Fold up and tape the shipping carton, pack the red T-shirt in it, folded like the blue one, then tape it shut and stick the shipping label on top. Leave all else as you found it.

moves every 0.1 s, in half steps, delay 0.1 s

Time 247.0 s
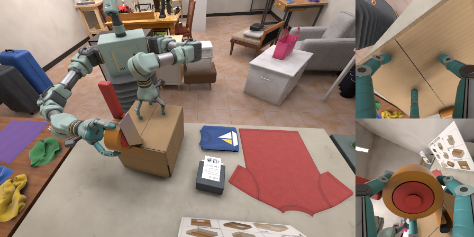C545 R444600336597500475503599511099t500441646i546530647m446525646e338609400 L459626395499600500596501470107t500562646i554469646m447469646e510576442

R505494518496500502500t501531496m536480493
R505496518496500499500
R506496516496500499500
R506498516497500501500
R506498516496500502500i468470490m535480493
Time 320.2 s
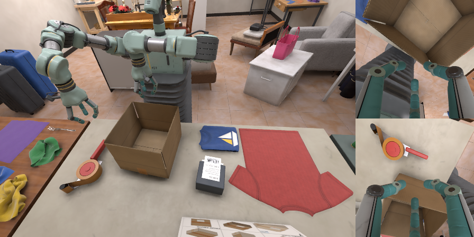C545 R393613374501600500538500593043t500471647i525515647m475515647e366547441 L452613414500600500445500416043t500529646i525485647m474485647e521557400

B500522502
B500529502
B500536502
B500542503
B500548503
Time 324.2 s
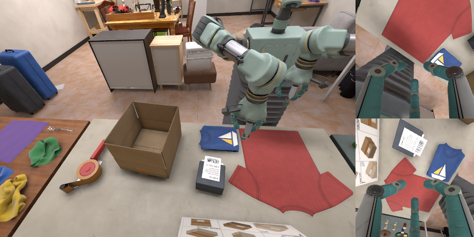C545 R555613347500600500531500595043t500471647i525515647m475515647e524547411 L612613391500600500451500413043t500529646i525485647m474485647e681557382

R503552502e505556493 L503552502e501554498
R503556502e505560493 L502558501e501560498
R501554503e503560495 L502556501e501560498
R501552503e503560495 L502554504e501558498
R502552504e503558495 L502552504e501558498
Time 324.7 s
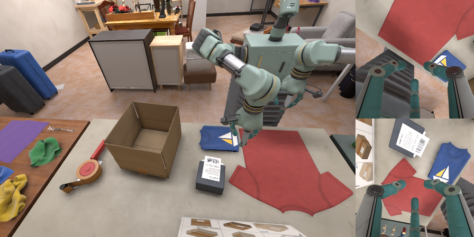C545 R555626347500600500531500595043t500471647i525515647m475515647e524559411 L612626391500600500451500413043t500529646i525485647m474485647e681569381

R502550504e505558493 L502550504e501556498
R503544502e506554495 L502546501e500552500
R502532501e508548496 L502534501e501542503
hold
hold
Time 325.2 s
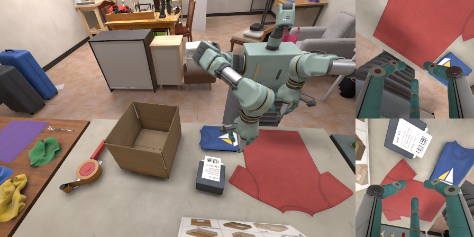C545 R555635347500600500532500595043t500471647i525515647m475515647e524569411 L612635391500600500451500413043t500529646i525485647m474485647e681579382

hold
hold
hold
R503504499 L499502504
R504508498 L492506509
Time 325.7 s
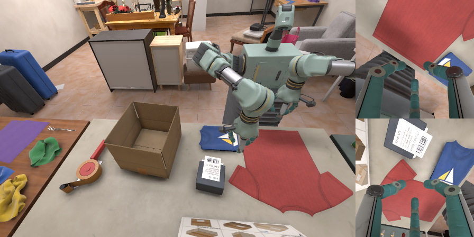C545 R555635347500600500531500595043t500471647i525515647m475515647e524569411 L612635391500600500451500413043t500529646i525485647m474485647e681579382

R507516493 L483512515
R510524490 L472520520
R513536485 L463530526
R515546479 L455540530
R516554477 L450548534
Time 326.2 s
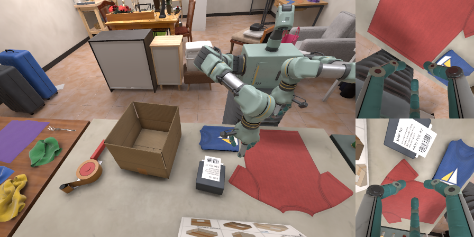C545 R557641344500600500531500595043t500471647i525515647m475515647e526573407 L605640395500600500451500413043t500529646i525485647m474485647e674582380

R516558477 L448554534
R515560479 L450556534
R514562480 L453558531
R512562482 L459560528
R513562485 L463562523
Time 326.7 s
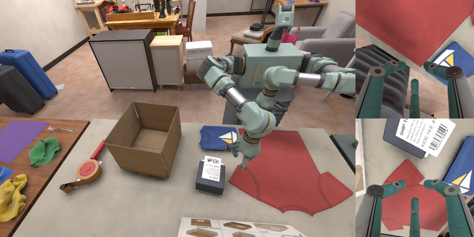C545 R560655338500600500531500595043t500471647i525515647m475515647e529581401 L594653401500600500451500413043t500529646i525485647m474485647e660590379

R510562485 L468564519
R510564490 L470564516
R506566492 L477566513500500500500
R503564495 L479566510
R501562496 L483568508
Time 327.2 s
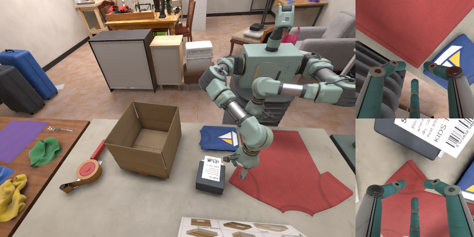C545 R561669336500600500531500595043t500471647i525515647m475515647e530590397 L588667404500600500451501413043t500529646i525485647m474485647e652600379

R501558498 L485566504
R501552498 L491558503
R502540501 L495548504
R502528501 L499534502
R502516501 L501522503
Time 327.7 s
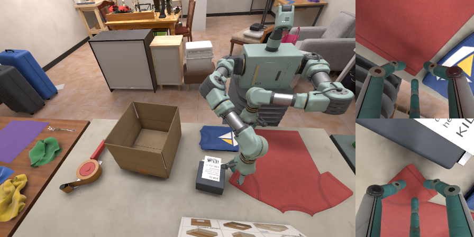C545 R561679335500600500531500595043t500471647i525515647m475515647e531596396 L585679405500600501451501413043t500529646i525485647m474485647e649607379

R502508501 L502510501
hold
L502500501
hold
R502498504
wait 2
R501500503 L502500501
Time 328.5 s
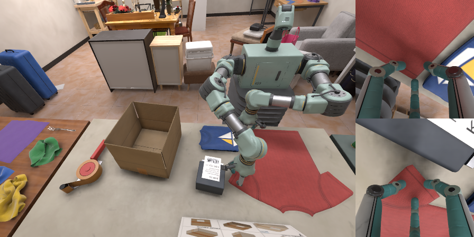C545 R561682335500600500531500595043t500471647i525515647m475515647e531598395 L585681404500600500451500413043t500529646i525485647m474485647e649609379

R502504501 L503506499
R503510502 L504510498
R503514502 L505512496
R503512502 L505512496
R503510502 L504510498
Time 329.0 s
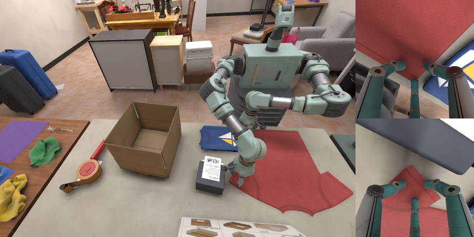C545 R561684335500600500532500595043t500471647i525515646m475515647e531599395 L586683404500600500451500413043t500529646i525485647m474485647e649611378

R503510502 L503506499
R502508504t500499500i501500500 L503506499
R502506504502500501500 Li501500500
Ri501500501 L503504499t500501500
Lm499499500
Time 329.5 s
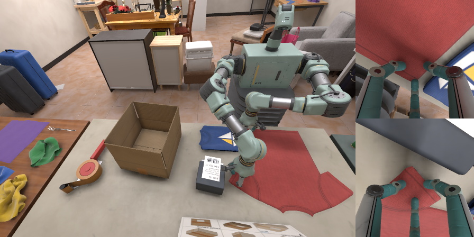C545 R561684335500600500532500595042t500471646i525514646m475515646e531600395 L586684404500600500451500413042t500529646i525485646m475486646e649611378

Rm498500500
R501504503i501501501 L502502501i502500501
Rm498500501 Lt500501501
Lm500499501
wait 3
R503504502t500504500i497498500m504498500 L504504501t500495500i497503500m504502500
R505504503i496498500
R508506503t500505500m504498500 L507502500t500495500i497502500m504503500
R508504503t500505500i496498500m504498500 L509502501t500495500i497502500m504502500
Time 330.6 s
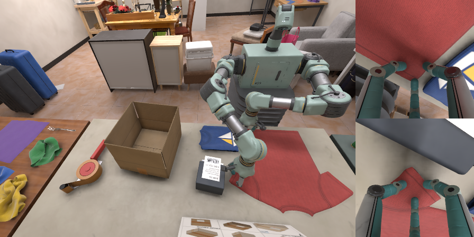C545 R561684335500600500532500595038t500473646i523514646m476514646e531600395 L586684404500600500452500413037t500526647i523486646m477486646e649611378

R508504503t500504500m504498500 L509502501t500495500i497502500m503502500
R508504503t500504500i497498500m503497500 L509502501t500501500i497502501m504502500
R508504503t500504500i497498500m503497500 L509504501i497502501
R508504503t500504501i497498501m503497501 L509502501i497502500m503502500
R508504503t500504501m503497501 L509502501i496502500m503502500
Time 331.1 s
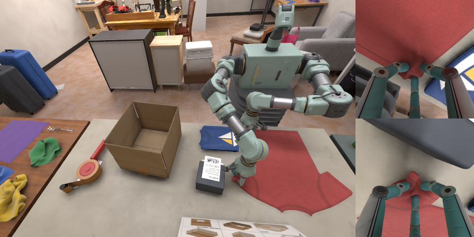C545 R563684335500600500532500595025t500481646i518510646m482511646e532600394 L587684403500600500452500413027t500523646i518489646m482490646e651611378

R506506502t500504500i497498500m503497500 L507502500m503502500
R506506502t500505500i496498500m504497500 L507504500i497502500m504502500
Rt500505500i496498500m504497500 Li497502500
R503504502t500504500 L504502501i497502501m503502501
Rt500505500i497498500m504497500 Li497502501m503502501
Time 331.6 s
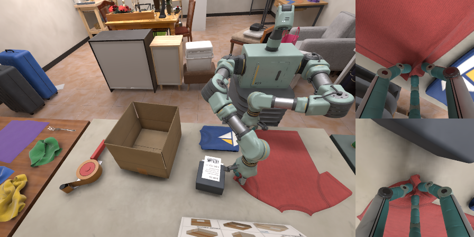C545 R564684334500600500532500595012t500488646i513507646m488508647e533600394 L588684403500600500451500413021t500524646i514492646m487493646e651611378

Rt500505500i497498500m504497500 Li497502500m504502500
Ri497498500m504497500 L502504501i496502500m505502500
Rt500505500i496498501m504496500 Li496502500m505502500
Rt500501499i496498500m504496499 Lm504502500
Ri495497499m500498499 Li496502500m505502500
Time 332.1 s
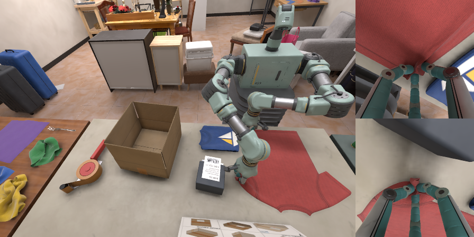C545 R564683334500600500532500595005t500492648i511506647m491507648e533600394 L588684403500600500452500413014t500524646i509495646m492496647e651611378

Rt500505498i496498498m503496498 Lm503501500
Rt500509497i493496496m508494496 Lt500498499i497501498m504501498
Rt500512495i489494493m512492493 Lt500494498i492503496m508504495
Lt500491497i489505494m512506493
Rt500510495
hold
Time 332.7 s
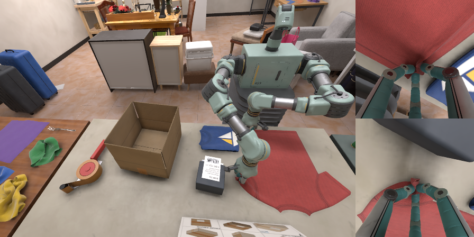C545 R564684334500600500532500595003t500493647i509507647m492507647e533600394 L588684403500600500452500413008t500519645i509498646m492499646e651611378

hold
hold
L502502501
hold
hold
Li489502495
hold
hold
hold
hold
hold
hold
hold
hold
hold
hold
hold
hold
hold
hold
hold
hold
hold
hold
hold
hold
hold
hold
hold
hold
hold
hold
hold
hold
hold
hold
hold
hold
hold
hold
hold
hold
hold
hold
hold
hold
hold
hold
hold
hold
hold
Rt500512493i486491491m514490491 Lt500495498i486504493m515505492
Rt500520487i477485483m523485482 Lt500487494i476509484m524510483
R501504506t500528480i468481472m532480471 Lt500479488i468514473m533515471
Ri468480472 Li467514473
L503500502t500480488m533515471
R499502504
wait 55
Rm531480471
hold
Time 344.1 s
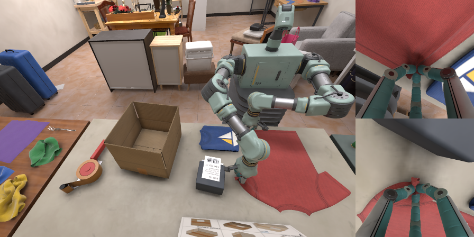C545 R564684334500600500531500595002t500493647i509506646m493506646e533600394 L588684403500600500452500413004t500515644i508500645m493501646e652611378

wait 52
R501500503
R501496503 L502498501
R502494504
R502490504 L502494501
R502484504
R503478502 L503490502
R506474502 L503488502
R509472501 L504486501
